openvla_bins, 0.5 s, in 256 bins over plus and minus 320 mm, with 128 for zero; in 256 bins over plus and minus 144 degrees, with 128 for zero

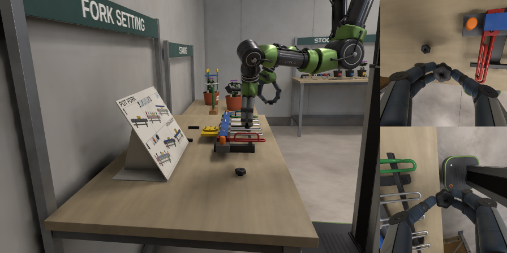R 400 -131 1433, 21 95 22, 97 -18 -15, 26, tips 0 -22 144, 12 21 146, -12 21 146. L 202 -15 1013, -5 100 4, 27 -3 96, 26, tips 0 22 145, 12 -21 146, -12 -22 146. Base. Camera 396, -4 -97 -24

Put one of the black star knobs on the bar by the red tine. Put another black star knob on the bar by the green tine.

78 128 136 128 130 129 22 128 128 128 128 128 128 128 128 128 117 121 154 126 95 118 23 128 128 128 128 128 128 128 127 128 128 128 128
